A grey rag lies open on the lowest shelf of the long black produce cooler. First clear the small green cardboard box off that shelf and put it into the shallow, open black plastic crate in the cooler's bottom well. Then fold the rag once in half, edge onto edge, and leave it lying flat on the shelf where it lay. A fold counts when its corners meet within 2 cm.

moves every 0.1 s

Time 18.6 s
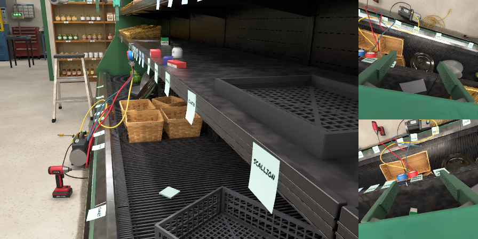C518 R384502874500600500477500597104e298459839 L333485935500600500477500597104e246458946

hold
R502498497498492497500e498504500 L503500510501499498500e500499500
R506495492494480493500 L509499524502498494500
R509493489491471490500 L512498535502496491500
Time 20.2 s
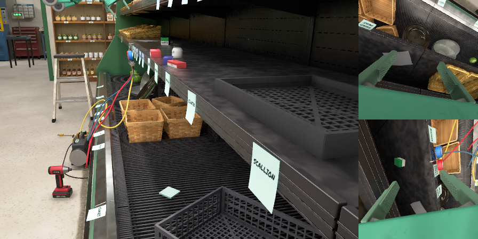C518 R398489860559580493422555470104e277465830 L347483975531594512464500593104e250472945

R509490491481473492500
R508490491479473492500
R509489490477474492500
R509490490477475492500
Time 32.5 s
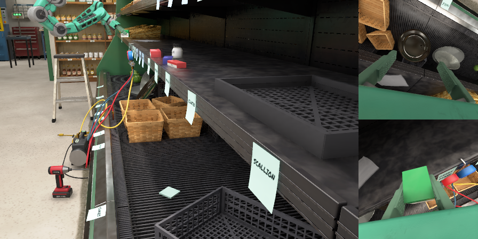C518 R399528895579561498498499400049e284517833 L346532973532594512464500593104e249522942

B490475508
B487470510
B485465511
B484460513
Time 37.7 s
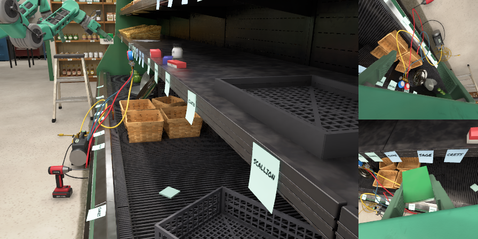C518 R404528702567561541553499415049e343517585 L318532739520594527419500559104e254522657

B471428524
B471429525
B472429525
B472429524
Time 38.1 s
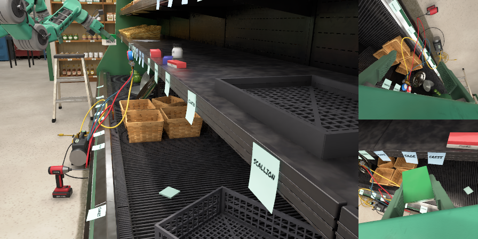C518 R413528679564561547559499420049e360517560 L324532708517594529414500552104e265522625

B473430523
B473433523
B474436522
B475439521
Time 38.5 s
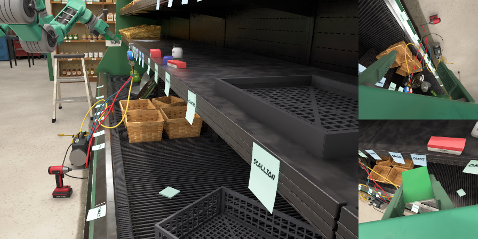C518 R422528658561561551565499424049e377517536 L331532682515594530411500546104e278522595

B477441520
B478445519
B480449517
B481453516
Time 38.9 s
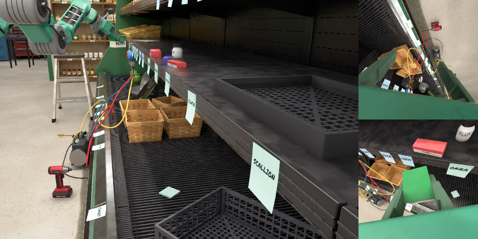C518 R430528644558561554568499427049e392517519 L338532663514594531409500542104e290522571

B483457514
B485463513
B487468511
B489474509
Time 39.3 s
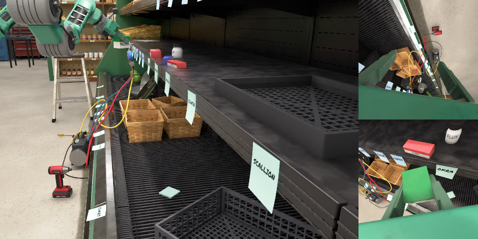C518 R437528632556561556571499430049e403517506 L345532647513594531407500538104e300522555

B491479507
B496487505
B500495503
hold
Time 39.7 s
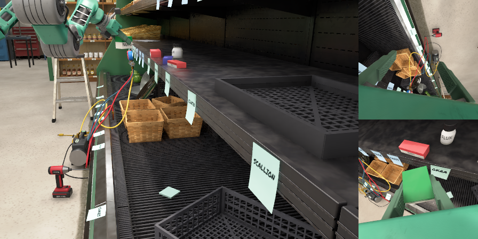C518 R440528628555561557573499431049e408517502 L347532642512594532407500536104e304522550

hold
hold
hold
hold
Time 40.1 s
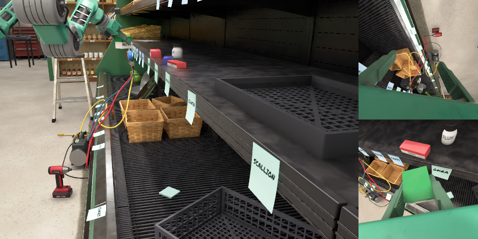C518 R440528629555561557573499431049e408517503 L347532642512594532407500536104e303522550

hold
hold
R500500500
R500502500 L500503500
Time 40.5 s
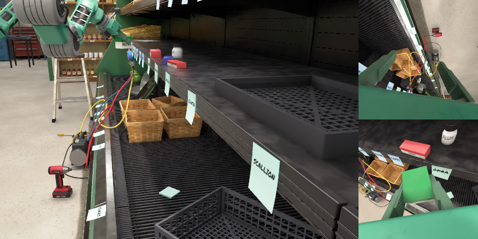C518 R440528629555561557573499431049e408517503 L347532642512594532407500536104e303522550

R500507500e500507500 L500507500e500508500
R500513500e500514500 L500513500e500514501
R500518500e500519500 L500518500e500518501
R500521500e500520500 L500522500e500520499
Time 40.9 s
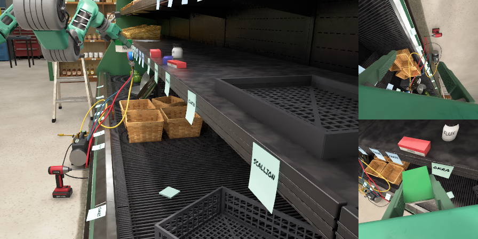C518 R440533629555561557573499431049e408522503 L347537642512594532407500536104e303527550

R500526500e500522499 L500526500e499523498
R500525500e500523499 L500525500e499523499
R500524500e500524500 L500524500e500524500
R500522500e500523500 L500523500e500523500
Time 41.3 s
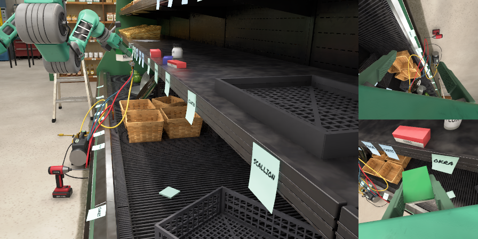C518 R440543629555561557573499431049e408531502 L347547642512594532407500536104e303536549

R500524500e500523500 L500524500e500524500
R500523500e500523500 L500523500e500523500
R500523500e500523500 L500522500e500523500
R500521500e500523500 L500521500e500522501
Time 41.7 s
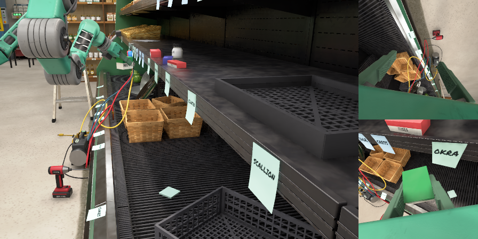C518 R440551629555561557573499431049e408541502 L347556642512594532407500536104e303546549

R500522500e500523500 L500522500e500522500
R500522500e500523500 L500523501e500523500
R500523500e500523500 L500524500e500523500
R500523500e500523500 L500523500e500523500
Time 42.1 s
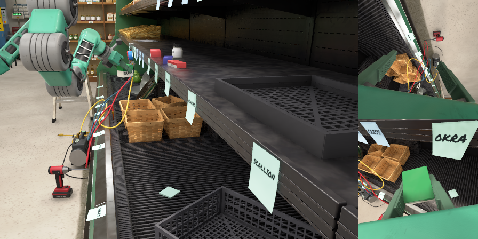C518 R440561629555561557573499431049e408550502 L347565642512594532407500536104e303555549

R500521500e500522500 L500521500e500522500
R500520500e500521500 L500520500e500521501
R500520500e500521500 L500521500e500522500
R500522500e500522500 L500523500e500522500
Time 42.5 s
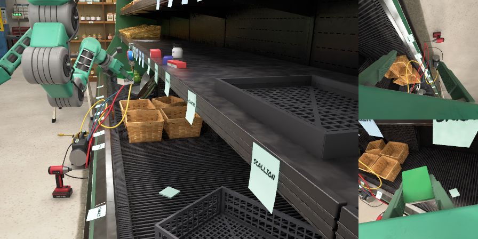C518 R440571629555561557573499431049e408559502 L347575642512594532407500536104e303564549

R500523500e500523500 L500523500e500522500
R500522500e500522500 L500521500e500522500
R500520500e500521500 L500521500e500522501
R500521500e500521500 L500521500e500522500
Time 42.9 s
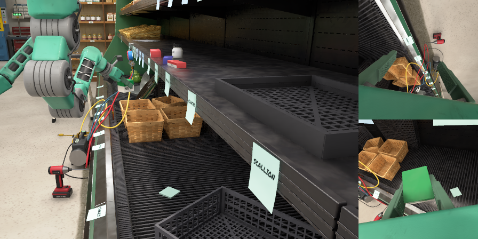C518 R440580629555561557573499431049e408568502 L347584642512594532407500536104e303573549

R500520500e500521500 L500521500e500521501
R500517500e500520501 L500517500e501519502
R500511500e500516502 L500512500e501515502
Re500510502
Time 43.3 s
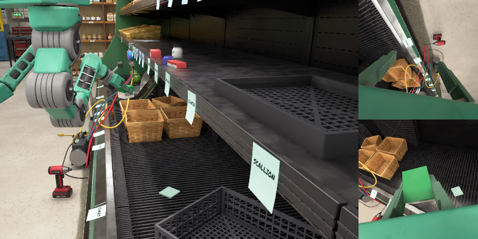C518 R440587629555561557573499431049e408576502 L347591642512594532407500536104e303581550

hold
L500501501
R500501500
L500501500
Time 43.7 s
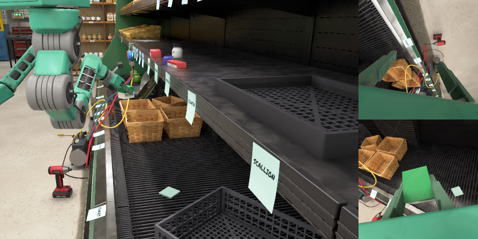C518 R440587629555561557573499431049e408577503 L347592642512594532407500536104e304582550

hold
R509506487500503500500
R523514465500508500500
R533520448500512500500
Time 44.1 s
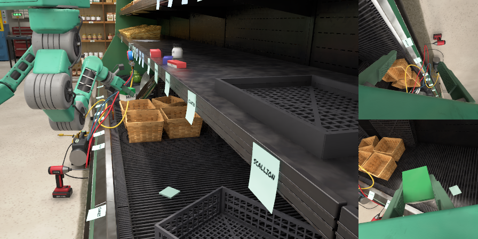C518 R444590623557561554569500428049e408578498 L346591643512594532407500536104e304582550

R536521443500513500500
R536522444500514500500e496508461 Le500499500
R535521446500514500500 L500500501
R535521446500514499500
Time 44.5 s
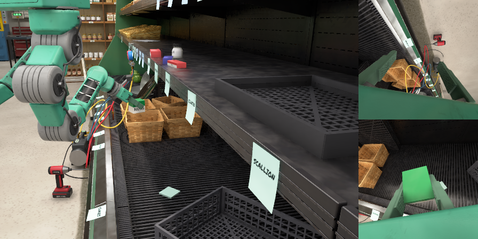C518 R458599600566561543555500416049e406581481 L347592642512594532407500536104e304582550

R535520444499513499500
R535521443499513500500
R536522443500514500500
R535522444500514500500
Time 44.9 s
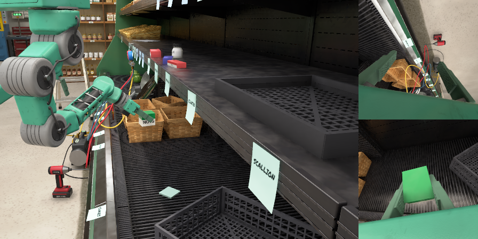C518 R472607577573562531539500408049e400579468 L347592642512594532407500536104e304582550

R535522444500514499500
R535521443500514499500
R534521444500513500500
R534521443500513500500
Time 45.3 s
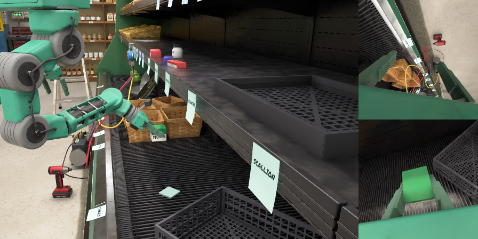C518 R486616554577562517521500402049e388577463 L347592642512594532407500536104e304582550

R534521443500514500500
R534521443500514499500
R535521444500513499500
R534521443499513500500
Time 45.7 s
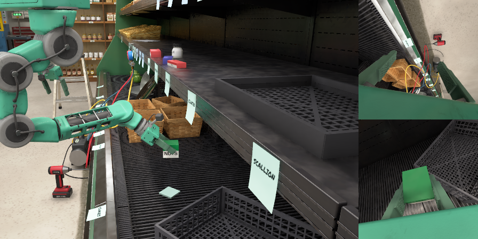C518 R500625531579561503503500400049e377578470 L347592642512594532407500536104e304582550

R534521443499514500500
R534521443500514500500
R534521443500514500500
R534520443500513500500
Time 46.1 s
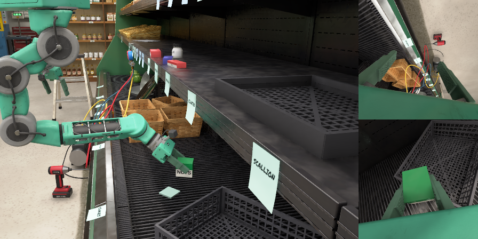C518 R513633508578562488484500401049e376582484 L347592642512594532407500536104e303582550

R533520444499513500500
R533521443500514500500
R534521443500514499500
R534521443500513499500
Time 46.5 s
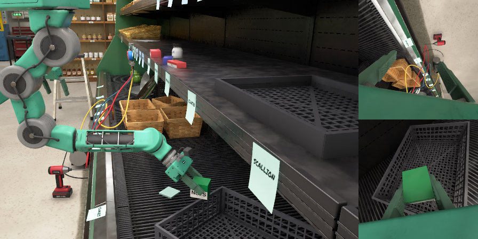C518 R525641488575562475468500405049e386588493 L347592642512594532407500536104e303582550

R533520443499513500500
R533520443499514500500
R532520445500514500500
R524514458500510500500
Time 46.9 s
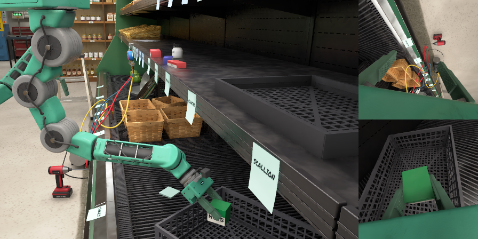C518 R538650464569561461451500413049e404593496 L347592642512594532407500536104e304582550

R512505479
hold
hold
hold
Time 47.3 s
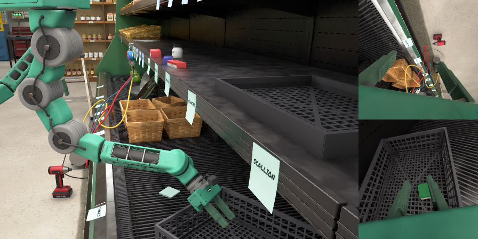C518 R542653456566562457446500416039e409593495 L346592642512594532407500536104e304582550

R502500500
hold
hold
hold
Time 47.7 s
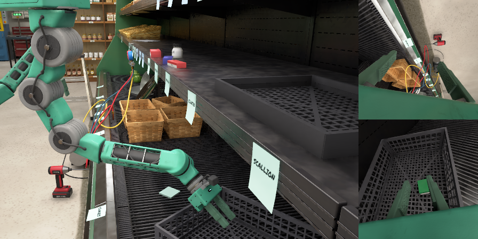C518 R543653456566561457446500416039e409594495 L347592642512594532407500536104e304582550

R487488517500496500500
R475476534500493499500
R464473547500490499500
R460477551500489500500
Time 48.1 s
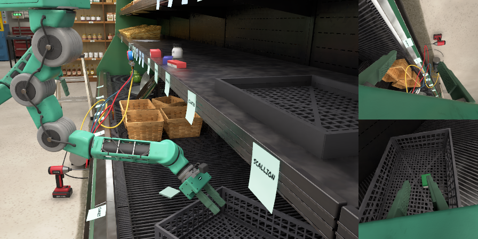C518 R534645468570561463453500412039e396591496 L347592642512594532407500536104e304582550

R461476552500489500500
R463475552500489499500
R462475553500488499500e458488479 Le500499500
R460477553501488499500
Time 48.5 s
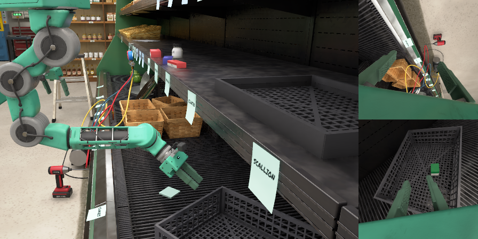C518 R518635490576560474468500405039e378586490 L347592642512594532407500536104e303582550

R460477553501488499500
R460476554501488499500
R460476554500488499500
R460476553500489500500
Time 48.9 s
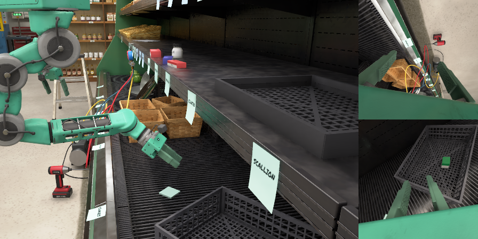C518 R502625511580559488484501401039e369578474 L347592642512594532407500536104e303581550

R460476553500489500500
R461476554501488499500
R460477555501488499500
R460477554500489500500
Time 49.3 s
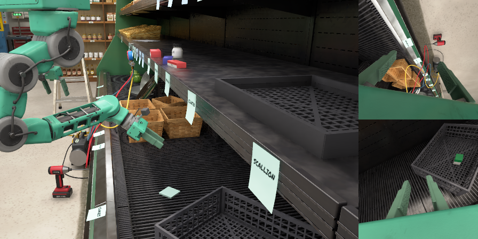C518 R485616533581558501500501400039e380576455 L347592642512594532407500536104e303581550

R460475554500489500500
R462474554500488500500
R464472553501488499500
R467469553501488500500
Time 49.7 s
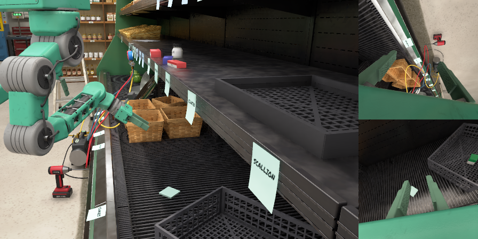C518 R471606552581558512514501401039e399579454 L347592642512594532407500536104e303582550

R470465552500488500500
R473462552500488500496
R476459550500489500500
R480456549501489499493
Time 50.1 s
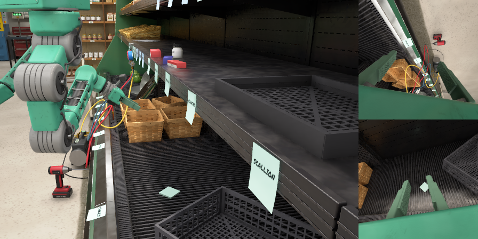C518 R458589576578557527532501405039e407584469 L347592642512594532407500536104e303582550

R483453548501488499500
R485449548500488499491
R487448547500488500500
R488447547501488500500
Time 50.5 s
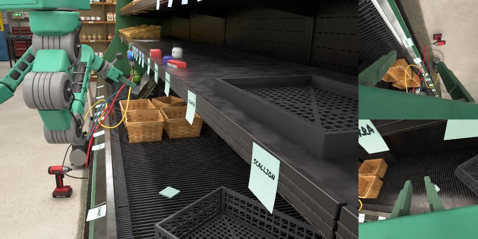C518 R453572593574556537545500411030e408584490 L347592642512594532407500536104e303582550

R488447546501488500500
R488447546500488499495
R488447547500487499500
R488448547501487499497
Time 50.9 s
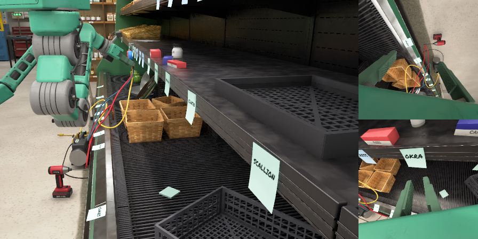C518 R448550612567556549559500419025e407577513 L347592642512594532407500536104e303582550

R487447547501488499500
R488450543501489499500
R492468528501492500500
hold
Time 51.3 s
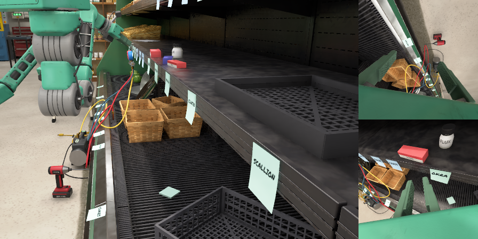C518 R443528630559555560571500430022e407565530 L347592643512594532407500536104e303582550

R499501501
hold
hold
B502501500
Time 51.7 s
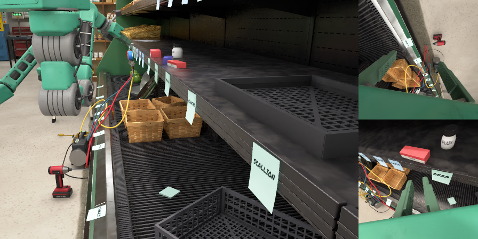C518 R443529630558555560572500431022e407565530 L347592642512594532407500536104e303582550

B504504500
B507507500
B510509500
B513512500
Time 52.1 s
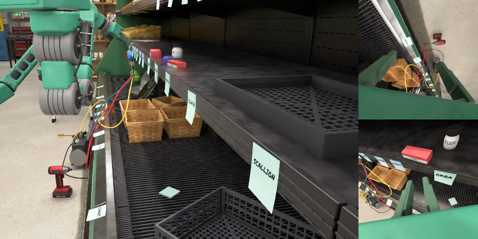C518 R442529634558555560572500431022e406565533 L346592645512594532407500536104e303582553

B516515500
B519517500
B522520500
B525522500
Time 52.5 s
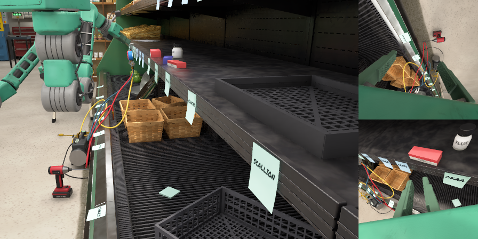C518 R440529644558555560572500431022e404565543 L343592655512594532407500536104e300582563

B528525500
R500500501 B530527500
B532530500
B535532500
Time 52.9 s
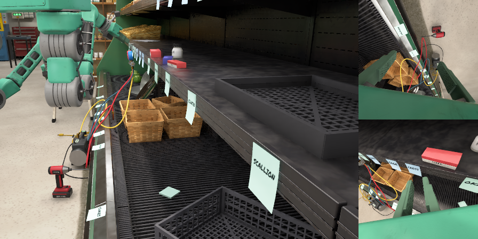C518 R436529660558555560572500431022e400565560 L340592672512594532407500536104e296582579

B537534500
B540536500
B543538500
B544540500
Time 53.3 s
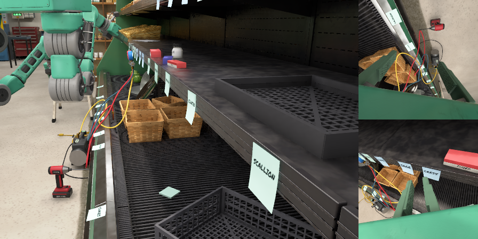C518 R432529679558555560572500431022e395565581 L335592690512594532407500536104e291582601

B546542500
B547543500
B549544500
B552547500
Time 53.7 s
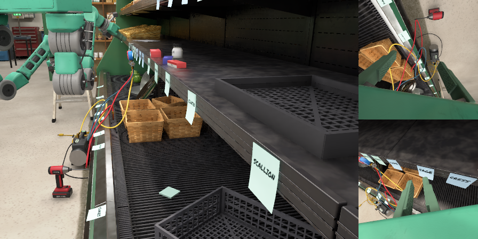C518 R425529707558555560572500431022e389565607 L328592719512594532407500536104e285582627

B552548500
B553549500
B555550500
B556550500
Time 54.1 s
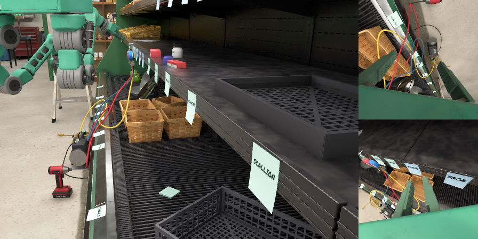C518 R417529737558555560572500431022e382565637 L321592749512594532407500536104e278582656

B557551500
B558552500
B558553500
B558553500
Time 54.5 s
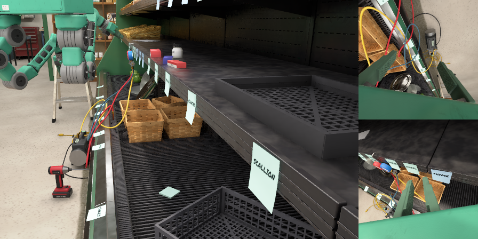C518 R410529769558554560572500431022e375565668 L314592780512594532407500536104e271582688

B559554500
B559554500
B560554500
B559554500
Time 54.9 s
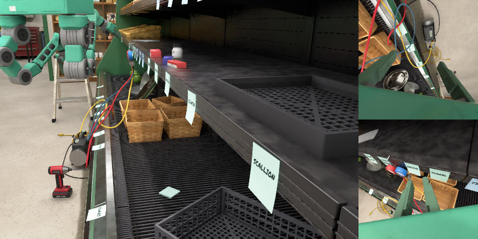C518 R403529801558555560572500431022e367565701 L306592813512594532407500536104e263582720

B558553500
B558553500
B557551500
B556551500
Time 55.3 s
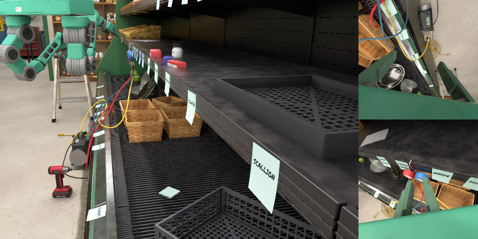C518 R395529833558555560572500431022e359565732 L298592844512594532407500536104e255582752

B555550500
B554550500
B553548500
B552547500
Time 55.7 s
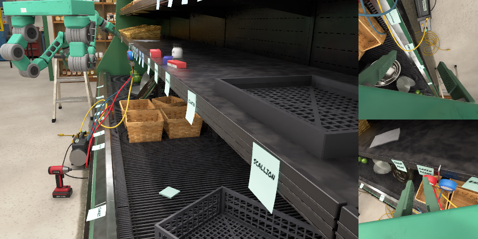C518 R388529863558555560572500431022e352565762 L291592874512594532407500536104e248582782

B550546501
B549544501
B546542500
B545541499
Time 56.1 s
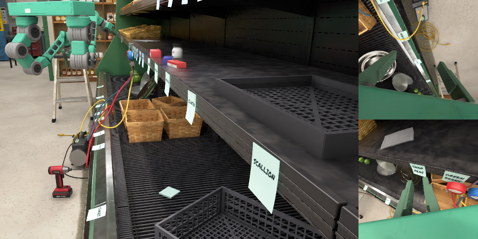C518 R381529890558555560572500431022e346565789 L285592901512594532407500536104e242582809

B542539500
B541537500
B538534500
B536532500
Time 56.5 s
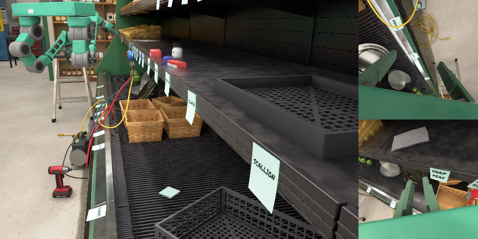C518 R376529912558554560572500431022e340565811 L279592924512594532407500536104e236582831

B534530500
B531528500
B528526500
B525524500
